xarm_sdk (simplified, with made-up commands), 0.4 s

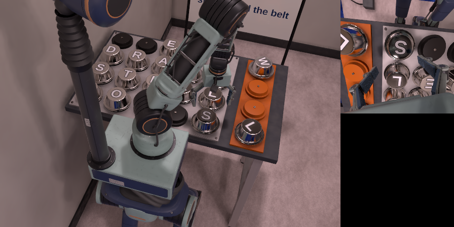R 338 -143 77, 0 1 -100, -34 94 1, 126. Base. Camera -604 -212 1127, 62 15 -77, 27 -96 3
arm.set_servo_cartesian([338.2, -143.1, 77.1, 179.6, 0.3, -160.2])
arm.set_gripper_position(773)
base.move(0.0, 0.0, 0.0)

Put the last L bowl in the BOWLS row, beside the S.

arm.set_servo_cartesian([302.7, -258.7, 77.1, 180.0, -0.3, -167.6])
base.move(-0.2, 0.0, 0.0)
